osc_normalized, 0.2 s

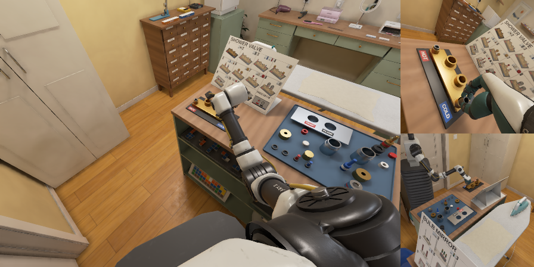R 551 -406 78, 0 0 -100, 86 -52 1, 10, tips 14 34 124, 24 56 125, 6 60 125, -11 43 56, -22 42 51. Base. Head -25 50. Camera 66 -37 643, 57 -27 -77, -42 -91 0

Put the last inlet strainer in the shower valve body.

[0.003, -0.002, -0.056, 0.000, 0.000, 0.000, 1.00, 0.000, 0.000, 0.000, 0.000, 0.000, 0.000, 0.000, 0.000, 0.000, 0.000, 0.000, 0.000, 0.000, 0.000, 0.000, 0.000, 0.000, 0.000, 0.000, 0.000]
